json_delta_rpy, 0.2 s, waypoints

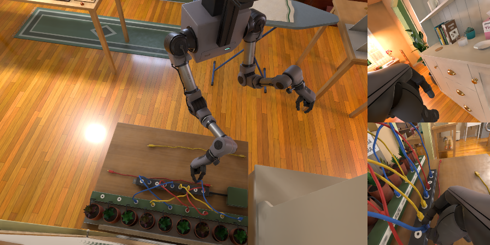R 591 -360 93, 62 -31 -72, -62 -75 -21, 0, tips 5 40 123, 21 53 125, 5 45 62, -12 43 56, -28 40 51. L 509 328 178, 29 0 -96, -78 -58 -24, 11, tips 15 -28 125, 22 -65 125, 5 -44 74, -11 -40 66, -27 -38 59. Base. Camera 786 -568 1158, -42 24 -87, 43 90 3

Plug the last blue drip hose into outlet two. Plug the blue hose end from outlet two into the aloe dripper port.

{"right": {"position": {"x": 5.5, "y": 0.6, "z": -5.1}, "rotation": {"roll": 0.0, "pitch": 0.5, "yaw": -4.0}, "thumb": {"thumb_x": 11.7, "thumb_y": 21.6, "thumb_z": -8.1}, "index": {"index_x": -1.7, "index_y": -21.3, "index_z": -11.1}, "middle": {"middle_x": 0.0, "middle_y": -0.8, "middle_z": 0.6}, "ring": {"ring_x": 0.2, "ring_y": -0.4, "ring_z": 0.3}, "little": {"little_x": 0.2, "little_y": 0.1, "little_z": -0.1}}, "left": {"position": {"x": -0.5, "y": 0.2, "z": -0.2}, "rotation": {"roll": -0.1, "pitch": 0.1, "yaw": 0.0}, "thumb": {"thumb_x": -0.1, "thumb_y": -0.1, "thumb_z": 0.0}, "index": {"index_x": -0.4, "index_y": 0.7, "index_z": 0.0}, "middle": {"middle_x": 0.0, "middle_y": 0.0, "middle_z": -0.6}, "ring": {"ring_x": -0.2, "ring_y": 0.1, "ring_z": -0.6}, "little": {"little_x": -0.1, "little_y": 0.0, "little_z": 0.1}}, "base": {"forward": 0.0, "left": -0.2, "turn_left": 0.0}}
